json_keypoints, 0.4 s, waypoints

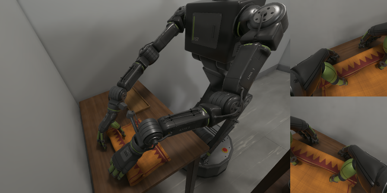R 675 59 24, -3 31 -95, 100 8 -1, 82, tips 15 -3 125, 21 94 127, 4 93 127, -14 93 123, -28 96 106. L 665 182 28, 1 -31 -95, -100 -8 1, 81, tips 15 3 125, 21 -94 126, 4 -94 126, -13 -93 123, -30 -92 108. Base. Camera 652 504 549, -29 -75 -60, -88 45 -14
{"right": {"points": [678.3, 22.4, 138.2, 623.9, 55.2, 24.4, 725.3, 62.9, 23.6], "thumb": [15.3, -3.3, 124.6], "index": [21.3, 93.6, 126.8], "middle": [3.7, 93.2, 126.6], "ring": [-14.3, 92.8, 123.2], "little": [-27.7, 96.1, 106.5]}, "left": {"points": [663.0, 219.4, 141.7, 614.1, 178.4, 28.1, 715.3, 186.3, 27.0], "thumb": [15.3, 2.5, 124.7], "index": [21.2, -94.3, 126.5], "middle": [3.8, -93.5, 126.4], "ring": [-12.9, -93.4, 122.9], "little": [-29.8, -91.9, 108.0]}, "base": [0.0, 0.0, 0.000]}

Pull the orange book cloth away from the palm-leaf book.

{"right": {"points": [678.0, 23.0, 138.6, 619.3, 55.5, 24.8, 729.7, 63.9, 24.1], "thumb": [15.4, -5.7, 124.2], "index": [21.4, 99.6, 125.8], "middle": [4.5, 99.7, 125.3], "ring": [-12.3, 99.8, 121.2], "little": [-27.7, 100.1, 104.5]}, "left": {"points": [662.8, 218.4, 141.6, 609.2, 177.0, 28.0, 719.9, 185.7, 26.9], "thumb": [15.2, 6.7, 123.9], "index": [21.4, -99.4, 124.8], "middle": [3.8, -100.2, 124.6], "ring": [-12.4, -99.6, 121.7], "little": [-27.5, -99.1, 104.9]}}
